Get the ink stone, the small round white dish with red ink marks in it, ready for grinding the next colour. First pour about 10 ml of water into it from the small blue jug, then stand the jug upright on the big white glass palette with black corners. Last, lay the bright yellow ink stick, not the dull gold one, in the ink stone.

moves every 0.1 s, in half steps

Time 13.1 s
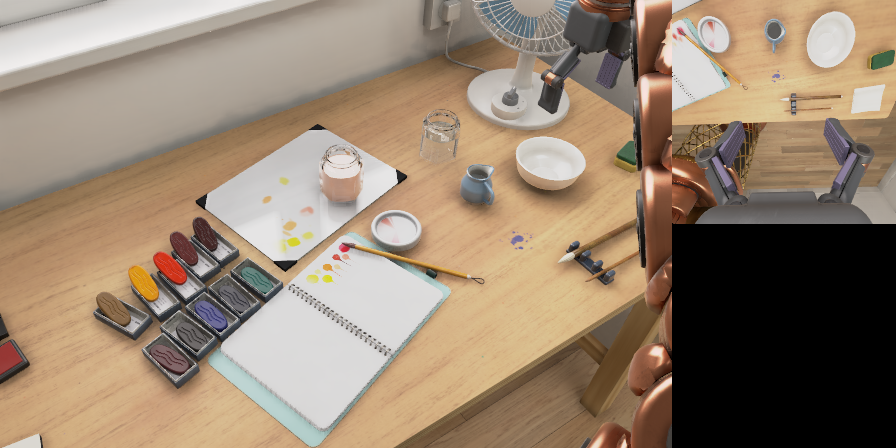C546 R580614426500600500586500552096e569547369

R500500500500500500474
R495510504500504500500
R488526512500512500500
R480546523500522500500
R475562531500530500500
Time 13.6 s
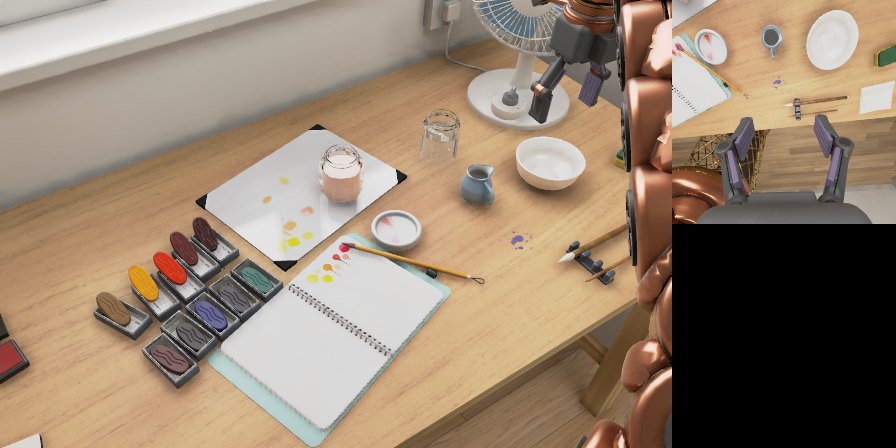C546 R577621429500600500591500541071e568550372

R470572536500534500500
R467576536500534500500
R467576536501536498500
R469574537503536499500
R469576537503536499500
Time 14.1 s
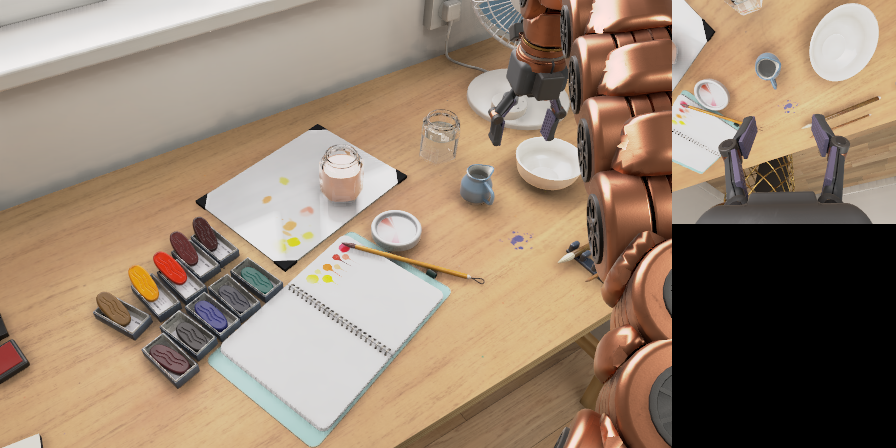C546 R568641439500600499599500510070e564565382

R469578537503536499500
R468576535503534499500e485564530
R472574532502532501500
R480558526503526499500
R486544515501516498500
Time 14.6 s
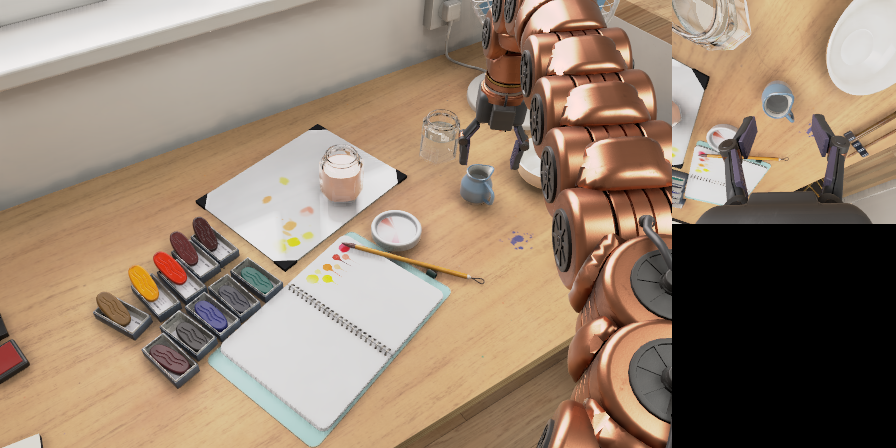C546 R561660447500600499599500483070e560582390

R496522507
hold
R498502499502500501500
hold
R500500500
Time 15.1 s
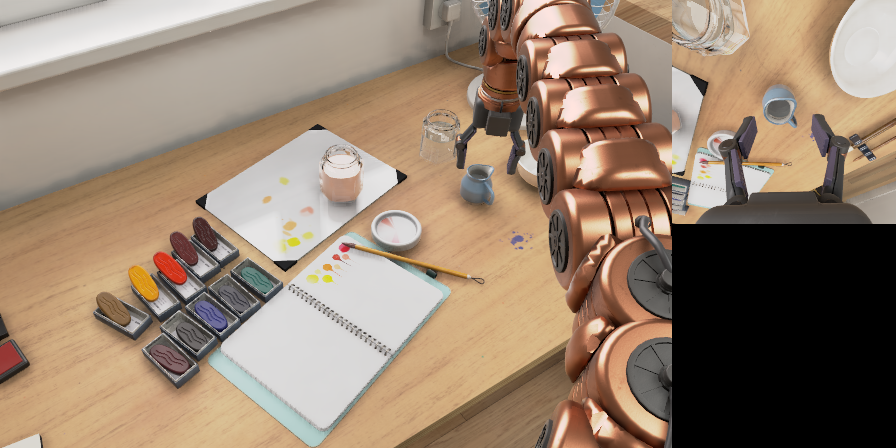C546 R561662448500600500598500481070e559584391

R498508503500498500500
R494522506500494500500
R490538508500494500500
R491550507500494500500
R495550504
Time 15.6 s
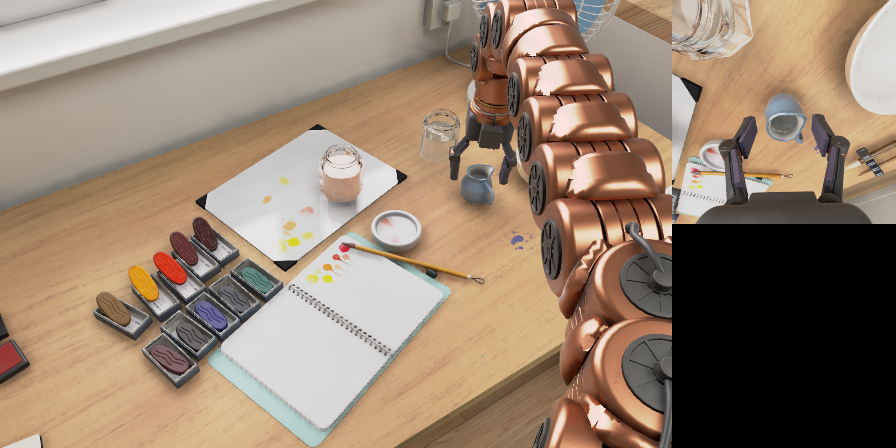C546 R559670450500600499599500486070e559590393

R499540502
R500530500
R500524500
R500516500
hold
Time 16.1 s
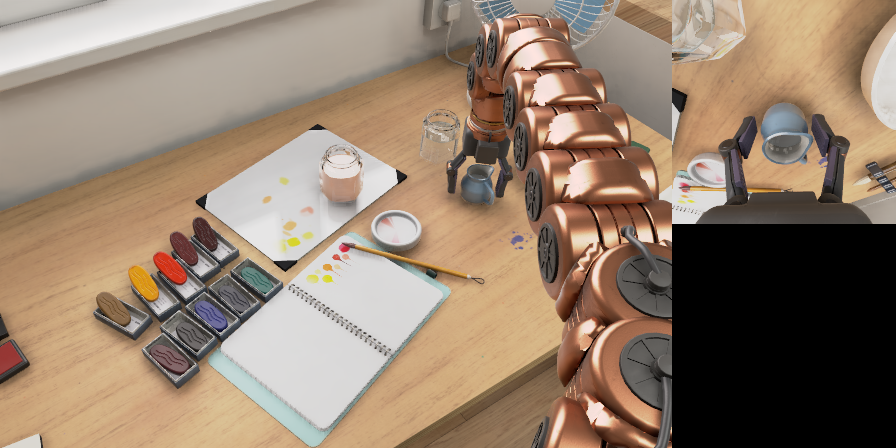C546 R559677450500600500599500486070e559595394

hold
R500498500500500500460
R500500500500500500460
R500500500500500500460
R498500499500500500460
R498500499500500500460
